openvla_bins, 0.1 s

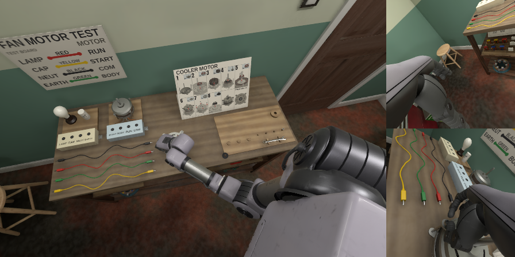R -140 114 912, 0 42 91, -88 -42 20, 0, tips 16 36 107, 22 58 109, 5 43 70, -11 41 62, -27 38 55. L -314 637 536, 0 42 91, 91 38 -18, 96, tips 15 12 123, 26 -105 124, 5 -106 125, -16 -106 122, -40 -102 103. Base. Head -57 65. Camera 953, 0 -42 -91

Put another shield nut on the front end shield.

128 128 128 128 128 128 24 128 127 128 128 128 128 128 128 128 128 128 128 128 128 129 128 128 128 128 128 128 255 128 128 128 128 128 128 128 128 128 128 128 128 128 128 128 128 128 128 128 128
